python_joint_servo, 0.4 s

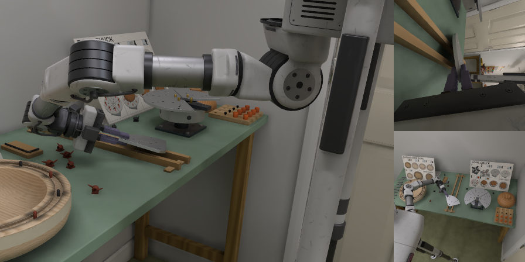R joints -38 93 123 75 9 90 32, 676 -88 58, -66 -68 -31, -21 -24 95, 9. Torso joints 669. Base. Camera 42 824 468, 40 -86 -32, -89 -44 8
arm.servo_j([-0.671, 1.619, 2.151, 1.308, 0.158, 1.579, 0.562])
arm.gripper.move(0.009)
torso.move(0.669)
base.move(0.000, 0.000, 0.000)

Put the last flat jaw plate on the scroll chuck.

arm.servo_j([-0.675, 1.632, 2.147, 1.318, 0.163, 1.571, 0.558])
arm.gripper.move(0.000)
